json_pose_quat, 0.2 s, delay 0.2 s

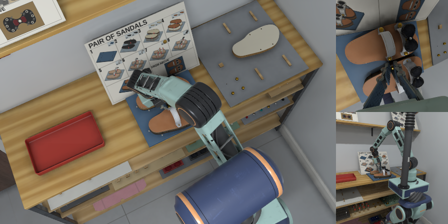R 466 70 69, 0 -31 -95, 0 -95 31, 12. Base. Camera -124 277 1428, 38 -13 -92, -44 -90 -5
{"arm": {"position": [0.466, 0.070, 0.069], "rotation": [0.160, 0.987, 0.002, -0.001], "gripper": 0.012}, "base": [0.000, 0.000, 0.000]}

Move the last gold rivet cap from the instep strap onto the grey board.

{"arm": {"position": [0.466, 0.067, 0.067], "rotation": [0.108, 0.994, 0.002, -0.002], "gripper": 0.006}}
